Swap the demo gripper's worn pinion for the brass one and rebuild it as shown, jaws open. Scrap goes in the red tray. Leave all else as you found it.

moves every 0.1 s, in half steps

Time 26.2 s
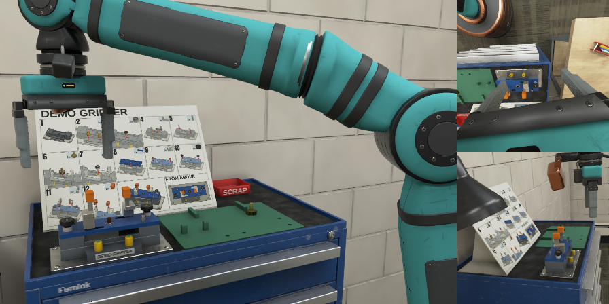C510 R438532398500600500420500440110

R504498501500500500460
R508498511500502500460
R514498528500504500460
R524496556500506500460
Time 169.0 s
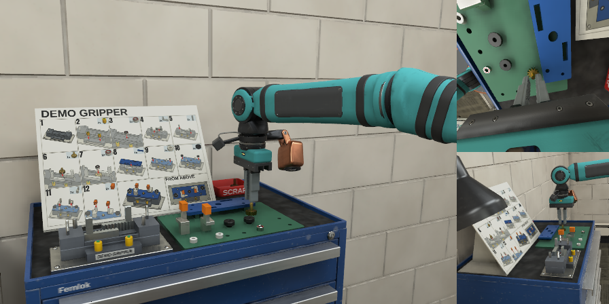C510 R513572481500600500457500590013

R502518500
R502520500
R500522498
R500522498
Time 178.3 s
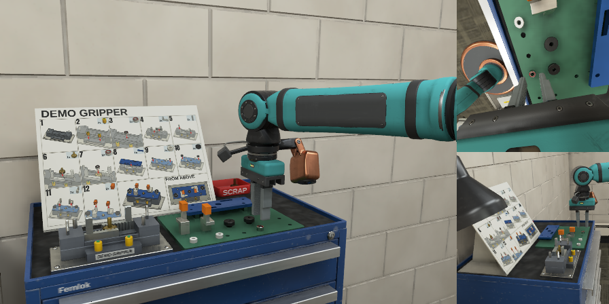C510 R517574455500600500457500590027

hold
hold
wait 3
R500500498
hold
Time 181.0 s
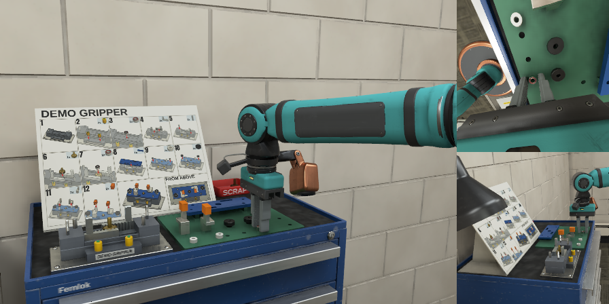C510 R517580455500600500457500590015

hold
hold
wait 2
R500482498
R498460498
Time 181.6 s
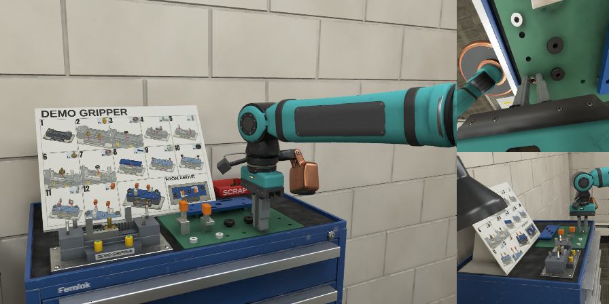C510 R517579455500600500457500590015

R490428497
R479404491
R452398483
R427410475
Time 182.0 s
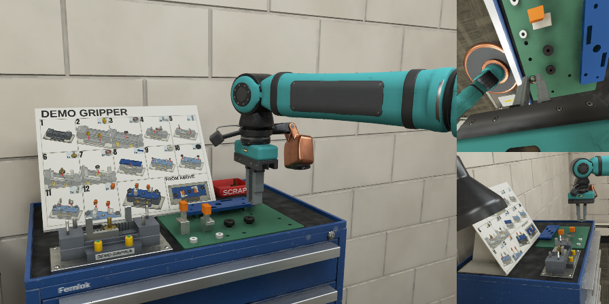C510 R512563453500600501457500590015

R400442466
R384468462
R375488459
R373496458
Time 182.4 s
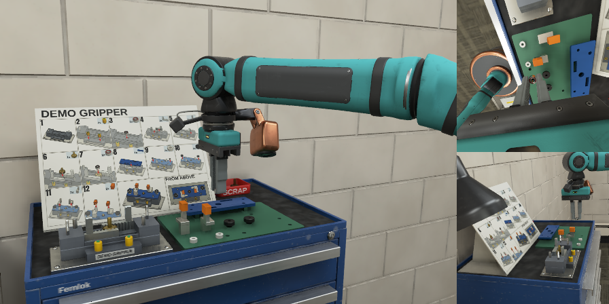C510 R491557447501600501457500590015

R371500458
R373500458
R373500458
R373500458
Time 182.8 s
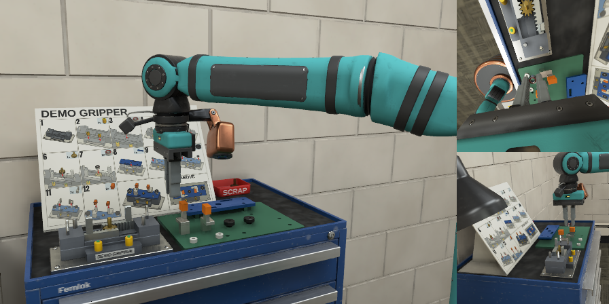C510 R468557440501600500457500590015

R373500458
R375504459
R386520462
R406536469
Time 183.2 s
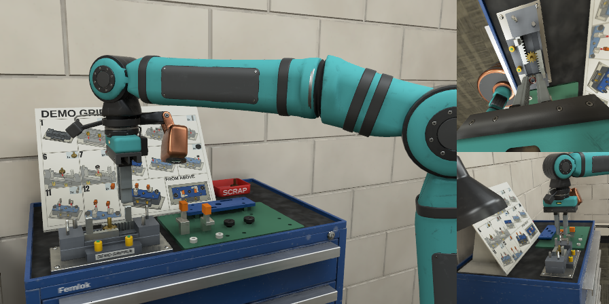C510 R447559433501600500457500590015

R440538481
R475526490
R496512497
hold
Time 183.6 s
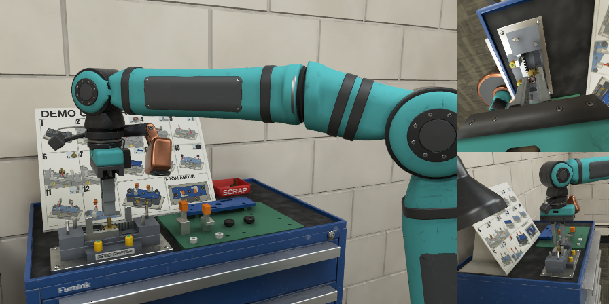C510 R441564431500600500457500590015

hold
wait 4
R504496499
R506496501
hold
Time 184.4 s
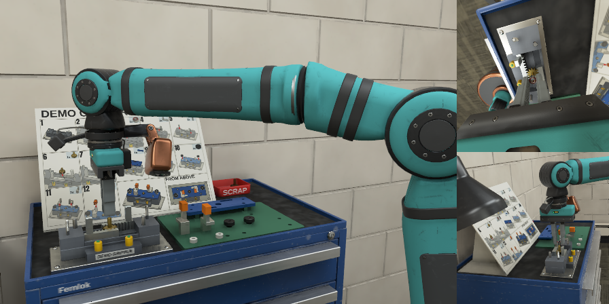C510 R441564431500600500457500590015

hold
hold
R502500498
R504502499
R504508499
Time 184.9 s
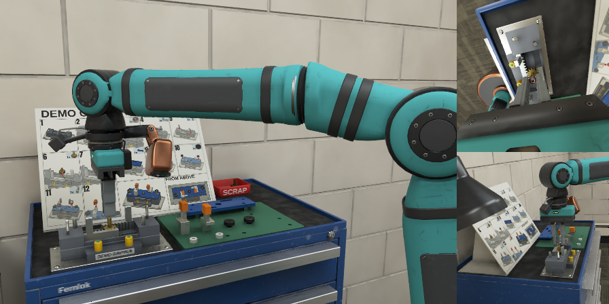C510 R441564431500600500457500590015

R504514499
R502518500
R502518500
R502518500
